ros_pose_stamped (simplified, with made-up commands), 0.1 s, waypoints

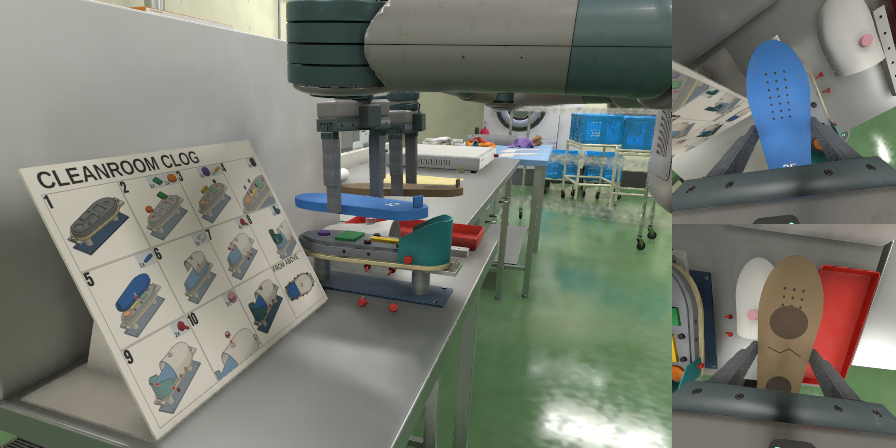R 576 -222 147, -6 1 -100, -2 -100 -1, 93. L 573 79 167, -6 1 -100, -37 -93 1, 94. Base. Camera 255 911 339, 38 -89 -23, -92 -40 1
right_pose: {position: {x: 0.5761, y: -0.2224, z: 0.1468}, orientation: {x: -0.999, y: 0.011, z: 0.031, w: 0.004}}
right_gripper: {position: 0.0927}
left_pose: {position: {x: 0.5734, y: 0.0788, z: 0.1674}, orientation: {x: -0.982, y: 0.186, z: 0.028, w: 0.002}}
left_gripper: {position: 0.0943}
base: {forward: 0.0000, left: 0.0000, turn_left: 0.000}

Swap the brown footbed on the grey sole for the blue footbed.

right_pose: {position: {x: 0.5776, y: -0.3257, z: 0.1289}, orientation: {x: -1.000, y: -0.004, z: 0.022, w: 0.001}}
right_gripper: {position: 0.0828}
left_pose: {position: {x: 0.5899, y: 0.0302, z: 0.1493}, orientation: {x: -0.999, y: 0.005, z: 0.032, w: -0.001}}
left_gripper: {position: 0.0844}
base: {forward: 0.0001, left: -0.0006, turn_left: 0.000}
